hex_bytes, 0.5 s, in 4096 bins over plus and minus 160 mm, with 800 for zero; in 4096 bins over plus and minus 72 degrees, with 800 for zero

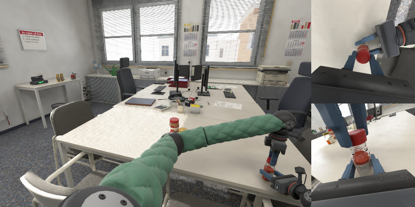R 554 572 630, -17 18 97, 99 0 17, 42. L 557 498 622, 0 100 0, -46 0 -89, 38. Camera 613, 0 31 95, 100 1 0

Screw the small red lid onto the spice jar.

800801800800800800B4E80981E7FC800800800BE6
